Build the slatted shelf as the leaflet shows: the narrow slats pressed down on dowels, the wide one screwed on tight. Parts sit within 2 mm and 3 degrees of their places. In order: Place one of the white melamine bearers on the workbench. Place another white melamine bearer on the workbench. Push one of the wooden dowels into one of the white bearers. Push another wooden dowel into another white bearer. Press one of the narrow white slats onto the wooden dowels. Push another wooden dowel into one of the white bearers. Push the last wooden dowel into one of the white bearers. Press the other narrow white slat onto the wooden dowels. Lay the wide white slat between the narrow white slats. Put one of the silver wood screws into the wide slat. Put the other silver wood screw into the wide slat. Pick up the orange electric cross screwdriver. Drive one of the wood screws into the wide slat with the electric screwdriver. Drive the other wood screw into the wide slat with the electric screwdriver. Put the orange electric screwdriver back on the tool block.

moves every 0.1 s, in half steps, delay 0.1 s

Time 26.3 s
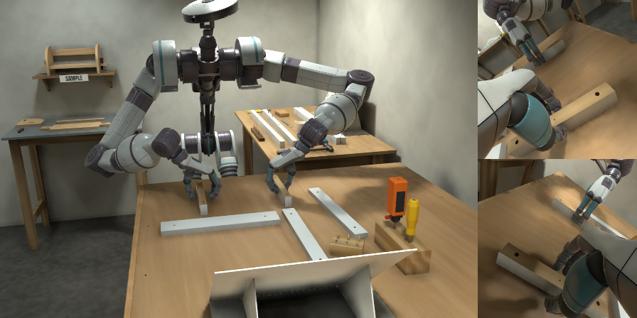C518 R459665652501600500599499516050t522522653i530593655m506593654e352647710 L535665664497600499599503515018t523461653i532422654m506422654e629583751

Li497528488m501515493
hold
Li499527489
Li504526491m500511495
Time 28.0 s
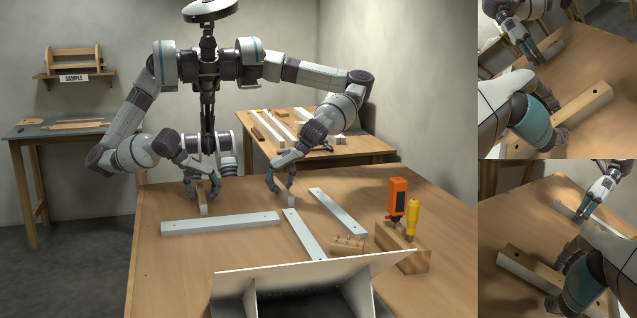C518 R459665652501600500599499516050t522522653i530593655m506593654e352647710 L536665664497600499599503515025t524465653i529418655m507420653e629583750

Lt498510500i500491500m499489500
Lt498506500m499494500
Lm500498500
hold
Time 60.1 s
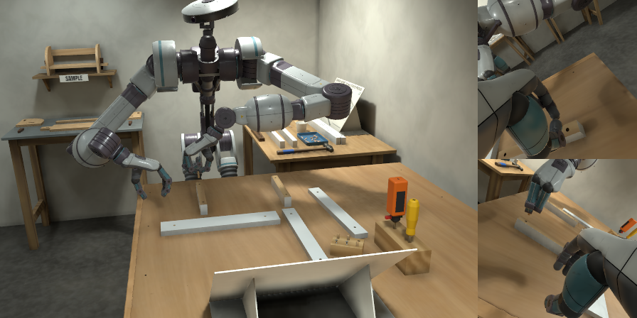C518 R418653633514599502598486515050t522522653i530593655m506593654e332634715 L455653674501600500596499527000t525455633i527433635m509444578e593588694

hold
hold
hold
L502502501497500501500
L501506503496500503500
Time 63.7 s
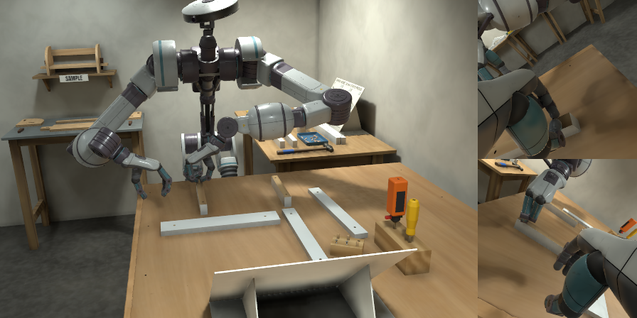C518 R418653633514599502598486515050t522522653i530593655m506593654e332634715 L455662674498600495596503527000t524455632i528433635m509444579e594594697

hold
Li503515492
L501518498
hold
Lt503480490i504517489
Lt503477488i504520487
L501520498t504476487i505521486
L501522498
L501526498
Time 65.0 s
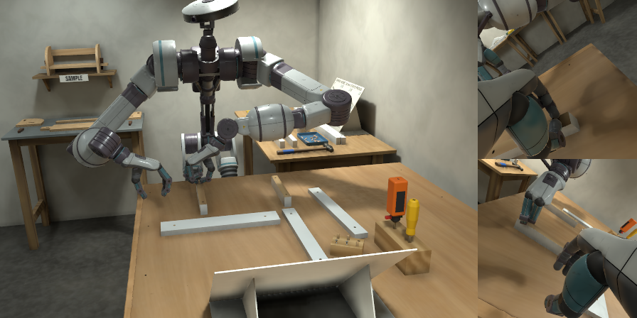C518 R418653633514599502598486515050t522522653i530593655m506593654e332634715 L455663674498600495596503527000t524455632i528433634m509444579e594595698

L501530498
L501530498
hold
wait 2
L499520497t501488495i502511494
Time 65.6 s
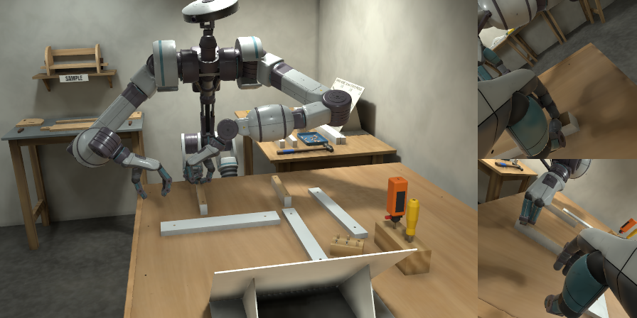C518 R418653633514599502598486515050t522522653i530593655m506593654e332634715 L455663674498600495596503527000t524455632i528433634m509444579e593596698

L499512497t500500501i500501500
L501508498t500501500i500499500
L501504498t500501500
L502500501i500499500
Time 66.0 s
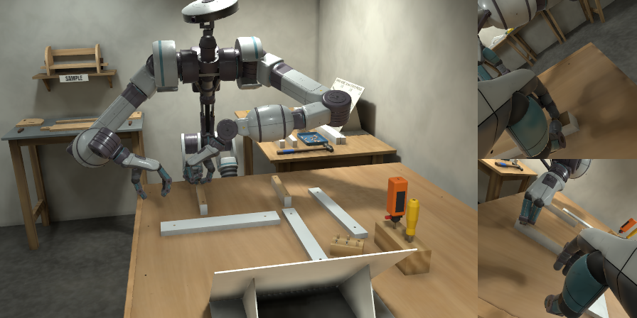C518 R418653633514599502598486515050t522522653i530593655m506593654e332634715 L455664674499600496596502527000t524457632i528433634m509444579e593596698

L502496501t500501500i500498501
L502490501t500504500i499496500
L500486500t500505500i499495500
L498484499t500503500m500500501e499484493
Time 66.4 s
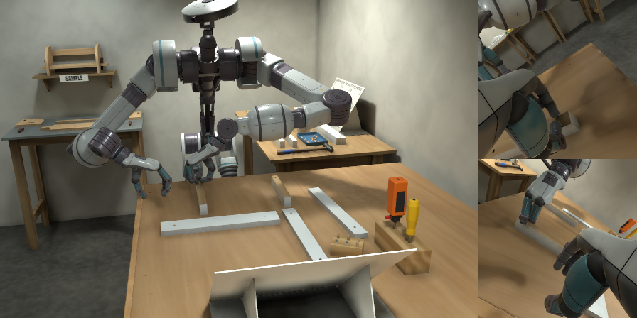C518 R418653633514599502598486515050t522522653i530593655m506593654e332634715 L455662674499600495596502527002t524459632i527429634m509444579e594595698

L498484499i499496501m500501506
L499484502t500499501m500502509
L501488503i499497501m500502509
Lm500500507
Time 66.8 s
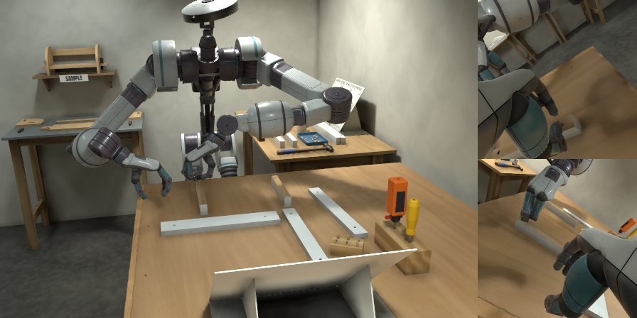C518 R418653633514599502598486515050t522522653i530593655m506593654e332634715 L455659674499600495596502527005t524461632i527425635m509446586e594593697

Li500499500m500501504
Lm500500503
hold
Lt500498500i500502500
L501500498t500495500i500505500m500499501
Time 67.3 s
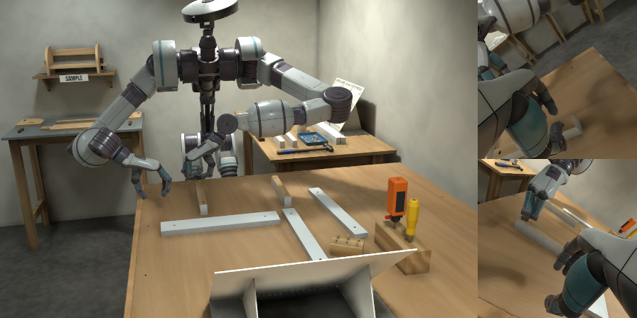C518 R418653633514599502598486515050t522522653i530593655m506593654e332634715 L455658674499600496596502527005t524460633i526423635m509446592e594592697

hold
L501500498t500496500i500505500
Lt500497500i500505500
L500504500t500497500i500505500
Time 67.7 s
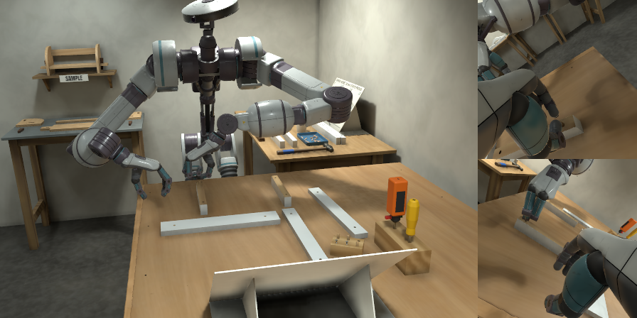C518 R418653633514599502598486515050t522522653i530593655m506593654e332634715 L455658674499600496596502527000t524455633i527429635m509446593e594592697

L500506500t500497500i500505500
L499508502t500496500i500504500
L499510502t500496500
L501512503t500499500i500501500
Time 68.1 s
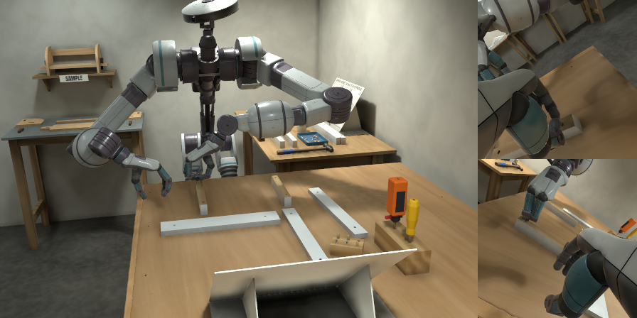C518 R418653633514599502598486515050t522522653i530593655m506593654e332634715 L455660674499600496596502527000t524452633i528434636m509446593e594593697

L502514501t501495497i501506497m500500499
L502518501t503487493i503514492m500500496
L502522501t504479487i505521486
L504526502t504479487i505521486m500500496
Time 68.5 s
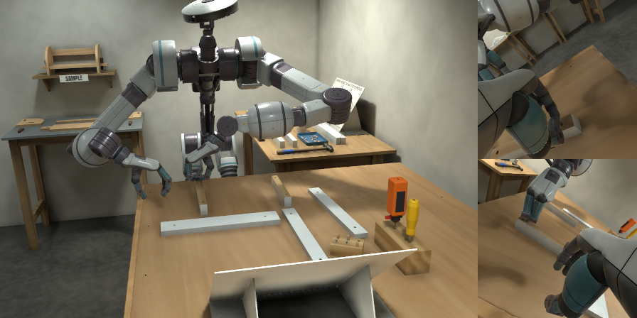C518 R418653633514599502598486515050t522522653i530593655m506593654e332634715 L455660674499600495596503527000t524450632i528436634m509445590e594593697

L502530501i504520487m500500496
L502532501m500500496
L502536501i504520488m500500496
L502536501m500500496
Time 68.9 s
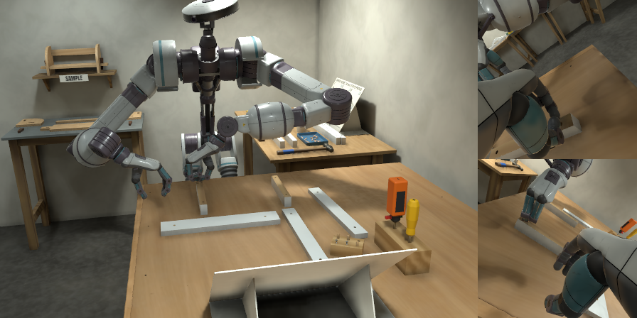C518 R418653633514599502598486515050t522522653i530593655m506593654e332634715 L455661674498600495596503527000t524450631i529436632m509445585e594594697

L502536501m500500496
Lt504479489m500500496
hold
L502534501m500499498
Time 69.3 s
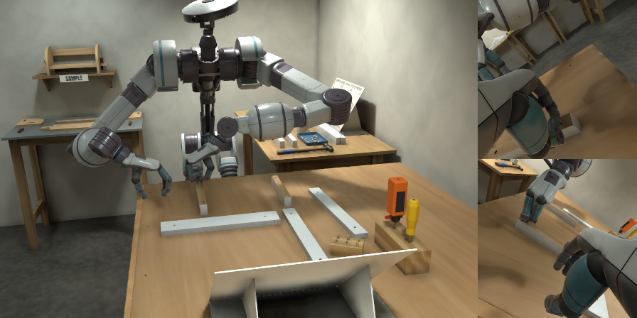C518 R418653633514599502598486515050t522522653i530593655m506593654e332634715 L455661674498600495596503527000t524450631i529436632m509445580e594594697

hold
Lm500499499
L503536499
L503538499
L503540499
L503540499
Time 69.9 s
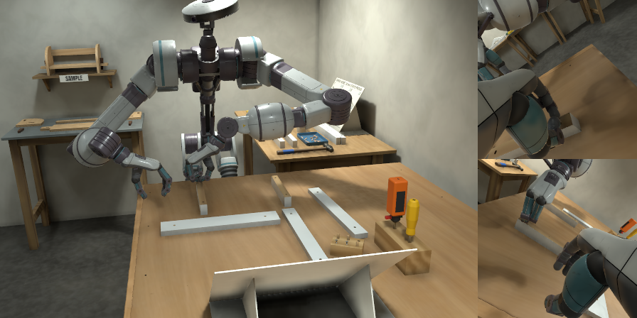C518 R418653633514599502598486515050t522522653i530593655m506593654e332634715 L455662674498600495596503527000t524450631i529436632m509444579e594594697

L503540499
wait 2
L503530499
L503522499
L503512499
L502502501
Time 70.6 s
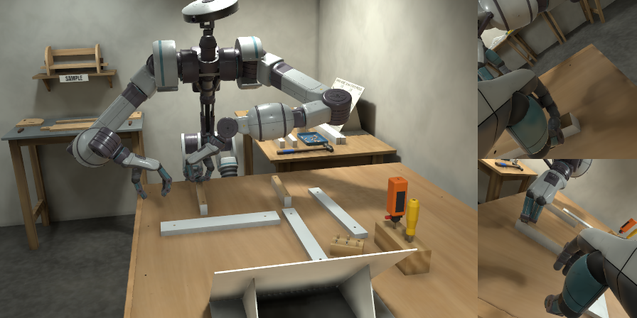C518 R418653633514599502598486515050t522522653i530593655m506593654e332634715 L455662674499600495596503527000t524450631i529436633m509444579e594595697

L500494500t504479488e501492498
L500486500i504520487
L497476501t504478486
L499470502t504478487i504519487
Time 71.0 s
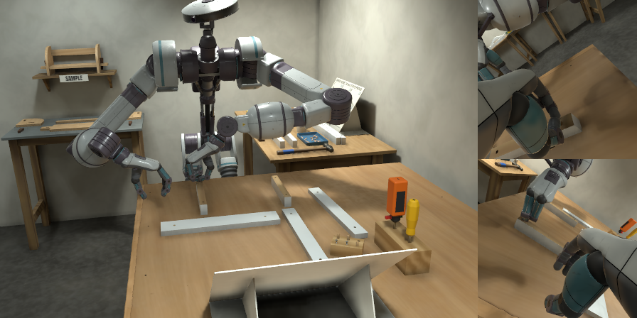C518 R418653633514599502598486515050t522522653i530593655m506593654e332634715 L455660674499600495596502527000t524450632i528437634m509444579e594593697

L500462500t504479488i504518488
L503462499t504480488
L502476501t504482489i504516489m500500501
Li504516490
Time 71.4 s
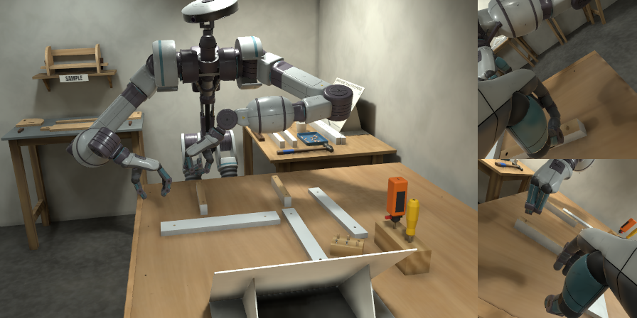C518 R418653633514599502598486515050t522522653i530593655m506593654e332634715 L455652674499600495596502527000t523450633i528437634m509444579e594589696

Li504516489
hold
Lm500501501
Lt504481489i504517489
hold
Lt504482489i504516489
Lt504483490i504515490
Lt504482490
Lt504482489i504516489
hold
Li504516490
hold
hold
Lt504483490
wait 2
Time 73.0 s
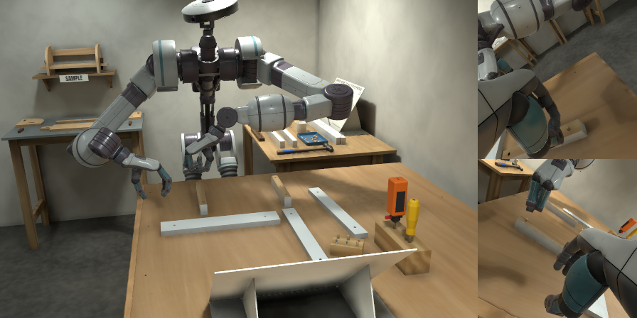C518 R418653633514599502598486515050t522522653i530593655m506593654e332634715 L455652674499600496596502527000t523450633i528437634m509445581e594589696

Li504515490
Lm500500501
hold
Lt504482490
hold
hold
Lt504483490
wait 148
L504484488t503485491i503513491m500500501e503482495
L507468474t502496496i501502497m500500503
L514458457500498500500t501508501i499489500m500501509
L524458447500494500500t501513502i498485501m500500506
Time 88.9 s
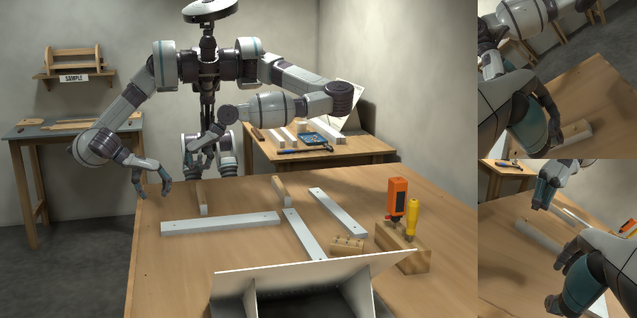C518 R418653633514599502598486515050t522522653i530593655m506593654e332635715 L456648670499600495596502527000t523450632i528435634m509445583e595586695

L546466434500488500500m500500507e526464516
L563478427500484500500t500507500m500500505
L573486423502480501500
L574492424502478501500
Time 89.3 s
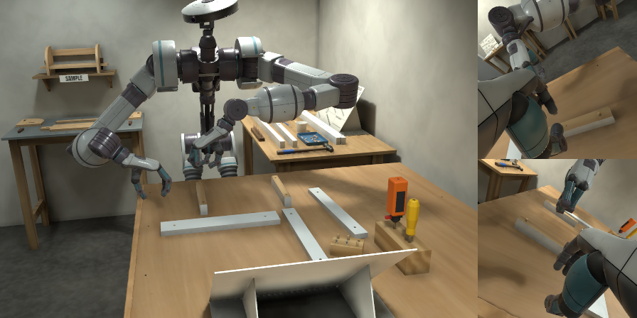C518 R418653633514599502598486515050t522522653i530593655m506593654e332634715 L466641657499600496593502536008t524462634i526421635m509446592e600579698

L575494422500478500500e530484529
L573498423500478500500
L572498425500478500500
L573502426500478500500e518492521
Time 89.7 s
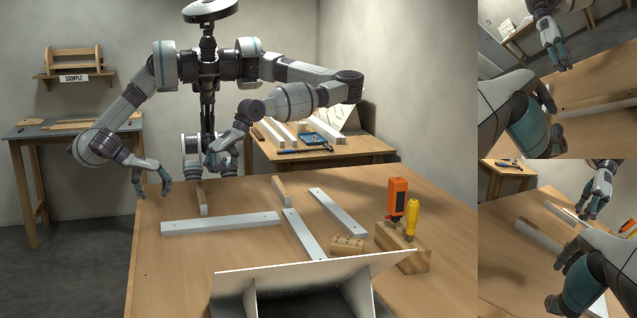C518 R418653633514599502598486515050t522522653i530593655m506593654e332635715 L482640640499600497586503550009t524463633i526421635m509446593e606576704

L572504425500478500500
L571506422500478500500
L572506420501478498500
L574502419501478498500e504492505
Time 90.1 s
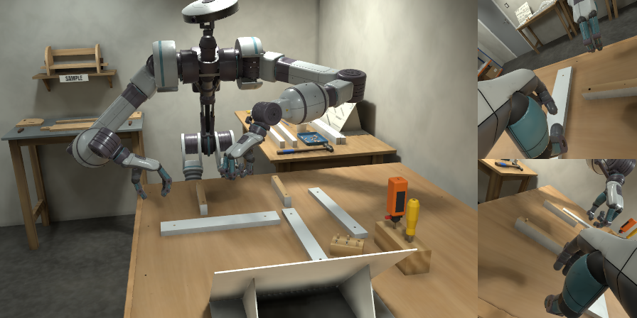C518 R418653633514599502598486515050t522522653i530593655m506593654e332635715 L497641624499600497577502563009t524463633i526421635m509446593e609575708

L575500422498478499500
L574496424498478499500
L573498426500480500500e499494497
L575498422500480500500
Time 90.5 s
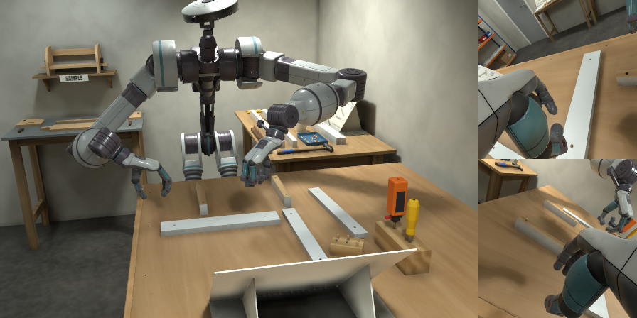C518 R418653633514599502598486515050t522522653i530593655m506593654e332634715 L512641608500600498566501575009t524463633i526421635m509446593e610575709

L573500421498478499500
L570502419498478499500
L569498421500478500500e485494481
L571496422500478500500
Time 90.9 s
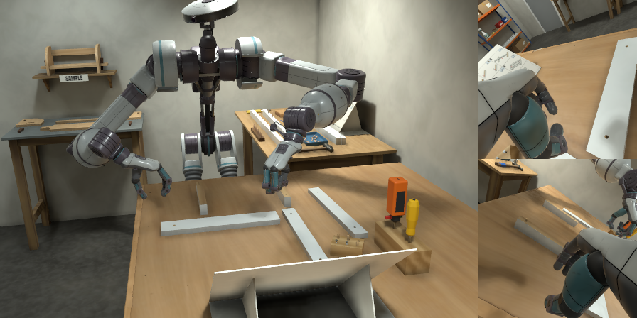C518 R418653633514599502598486515050t522522653i530593655m506593654e332634715 L527641592500600499554501584009t524463633i526421635m509446593e608574706

L571494422498478499500
L571500422499478497500
L573500421499478497500e475496471
L575500422498478499500
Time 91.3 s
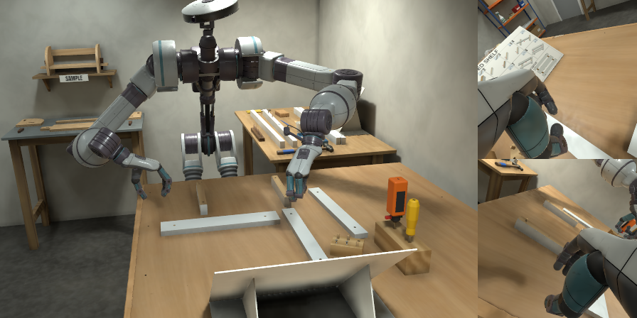C518 R418653633514599502598486515050t522522653i530593655m506593654e332634715 L542640575500600500541500591009t524463633i526421635m509446593e604574702

L574498424498478499500
L570502424500478500500
L570504424501478498500e453500457
L572514427499480497500
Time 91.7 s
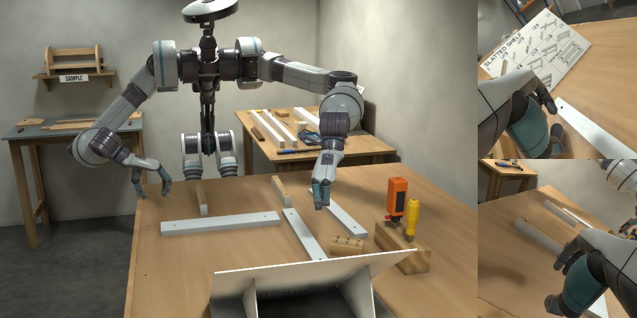C518 R418653633514599502598486515050t522522653i530593655m506593654e332634715 L558640559499600501526500597009t524463633i526421635m509446593e597574694

L574522437499486497500
L572536450499490497500
L563540463
L552542475
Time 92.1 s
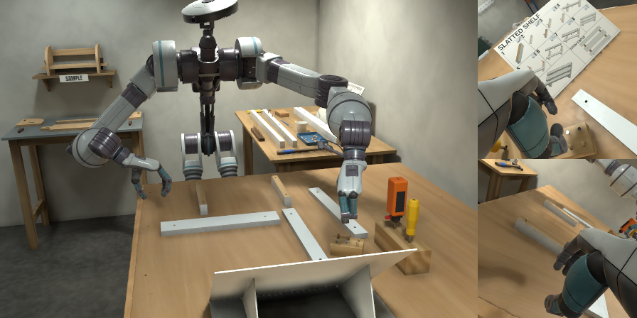C518 R418653633514599502598486515050t522522653i530593655m506593654e332634715 L573645547499600501517499599009t524463633i526421635m509446593e586577685

L540538485
L530530491
L516516495
L505506498
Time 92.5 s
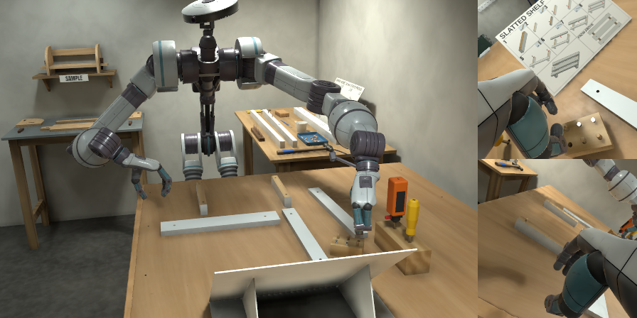C518 R418653633514599502598486515050t522522653i530593655m506593654e332635715 L581652544499600501516499599009t524463633i526421635m509446593e578581681

hold
hold
L501518498
L500534496
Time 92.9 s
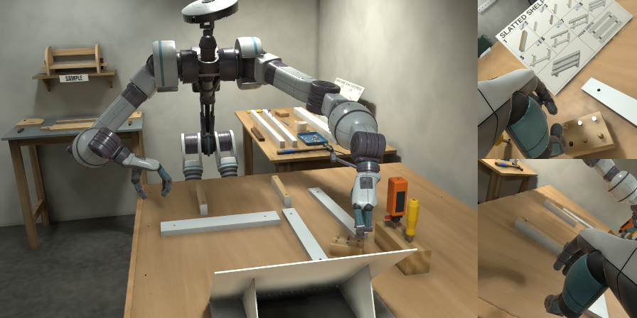C518 R418653633514599502598486515050t522522653i530593655m506593654e332635715 L581653544500600500516500599009t524463633i526421635m509446593e577582680

L498542495
L498536495
L499528497
L497524501
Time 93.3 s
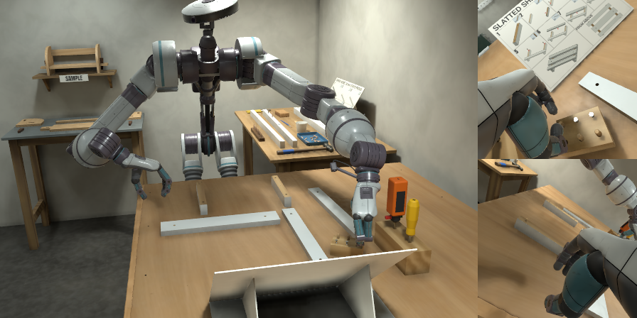C518 R418653633514599502598486515050t522522653i530593655m506593654e332635715 L581661543500600500516500599009t524463633i526421635m509446593e572585678

L500520500
L500518500
hold
hold
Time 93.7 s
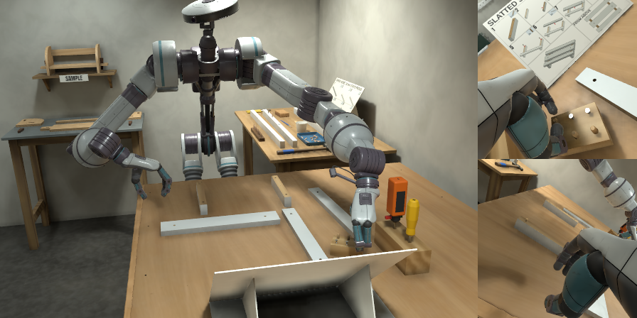C518 R418653633514599502598486515050t522522653i530593655m506593654e332635715 L581665543500600501516500599009t524463633i526421635m509446593e569587677

hold
L500500500
hold
L501500503
L502498505
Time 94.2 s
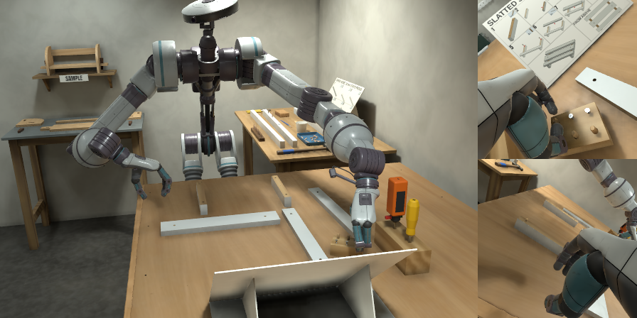C518 R418653633514599502598486515050t522522653i530593655m506593654e332635715 L580664543500600500516500599009t524463633i526421635m509446593e569587677

L503498506
hold
hold
hold
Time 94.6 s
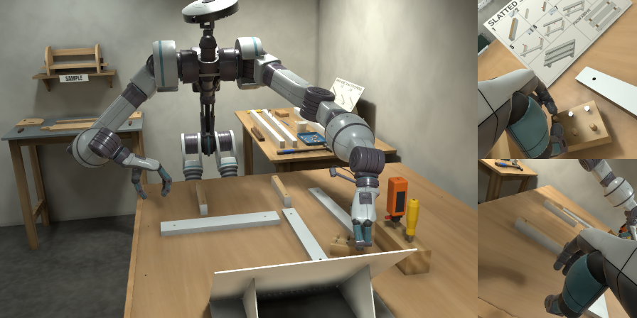C518 R418653633514599502598486515050t522522653i530593655m506593654e332635715 L581664544500600500516500599009t524463633i526421635m509446593e571587679

Lt500497500i500501500
Lt500494500i500505500
hold
Li501505500
Lt500498500i501505500
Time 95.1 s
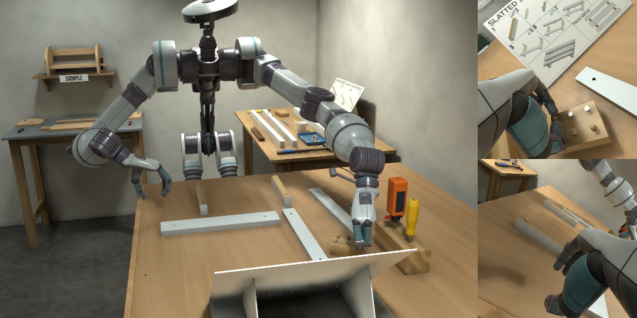C518 R418653633514599502598486515050t522522653i530593655m506593654e332635715 L581664544500600500516500599002t524458633i527425635m509446593e571587679

Lt500498500i501505500
Lt500497500i500505500
Lt500497500i500505500
Lt500500499i500501499m500500499
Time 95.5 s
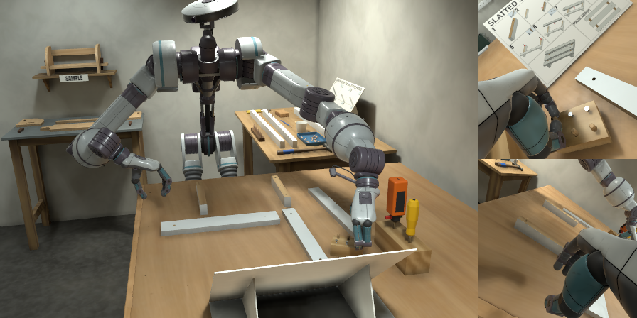C518 R418653633514599502598486515050t522522653i530593655m506593654e332635715 L581664544500600500516500599000t524456633i527430636m509446593e571587679

Lt501498498i501502498m500500497
Lt501496497i501504497m500501496
Lm500500496
Lt500495498m500500496
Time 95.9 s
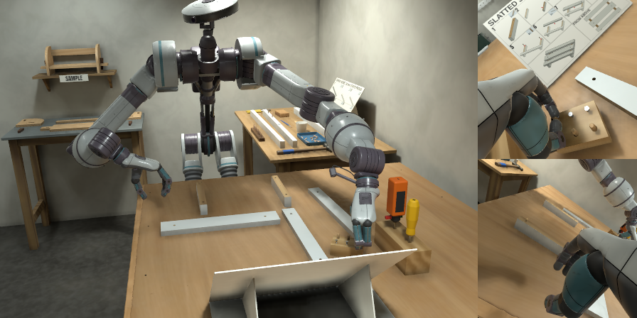C518 R418653633514599502598486515050t522522653i530593655m506593654e332635715 L581664544500600500516500599000t524455632i528431635m509446591e571587679

Lm500500496
Li501504498m500500496
Lm500500496
hold
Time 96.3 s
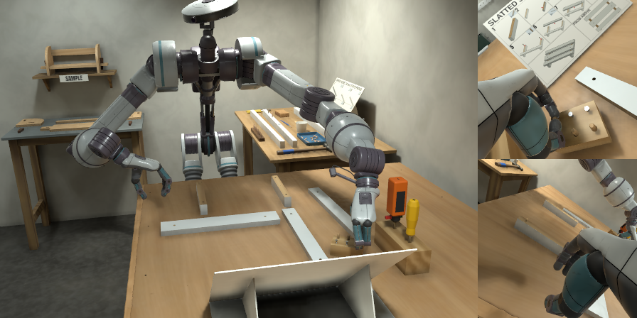C518 R418653633514599502598486515050t522522653i530593655m506593654e332635715 L581664544500600500516500599000t524455632i528431635m509446586e571587679

Lm500500496
L500496500
L500492500e504490500
L500490500m500499498
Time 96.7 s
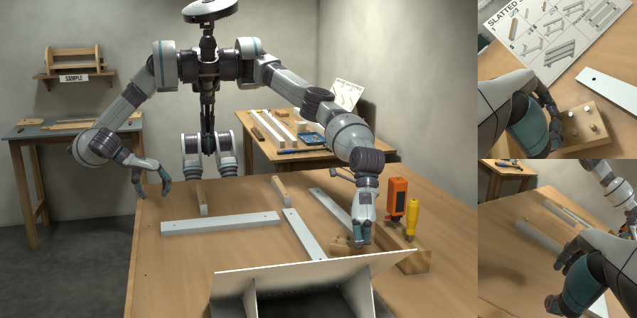C518 R418653633514599502598486515050t522522653i530593655m506593654e332635715 L581664544500600500516500599000t524455632i528431635m509446581e571587679

L500486500
L499486502
L501482498
L499480497
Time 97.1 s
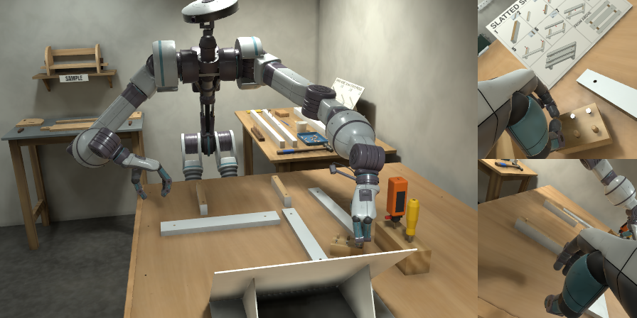C518 R418653633514599502598486515050t522522653i530593655m506593654e332634715 L581661544500600500516500599000t524455632i528431635m509445579e573585679

L496478498
L496470503
L494460506
L491446509
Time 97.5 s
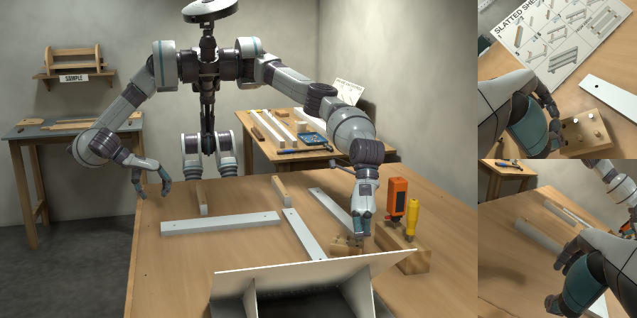C518 R418653633514599502598486515050t522522653i530593655m506593654e332634715 L580657544500600500516500599000t524455632i528431635m509445579e575583680

L483436516e549464524
L467438532
L451444553
L440462570499502502500
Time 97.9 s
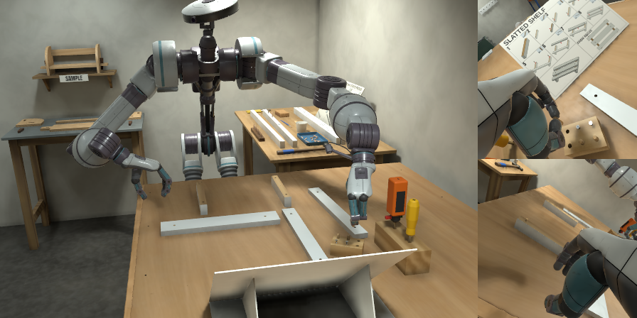C518 R418653633514599502598486515050t522522653i530593655m506593654e332635715 L576645548501600500516500599000t524455632i528431635m509445579e586577685

L439478581501504503500e572478561
L447494592501510503500t502495499m500499499
L456498599502518501500
L465500604504524502500e558496569
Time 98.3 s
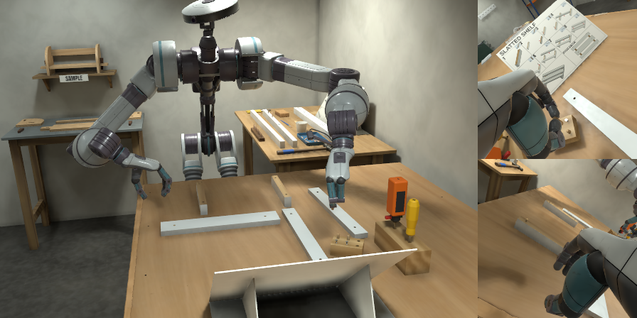C518 R418653633514599502598486515050t522522653i530593655m506593654e332635715 L564639564501600499519501598000t524454632i528431635m509445579e602572698

L471498602504526502500
L473500601503528504500
L473508601504528502500e543500564
L473506601504528502500
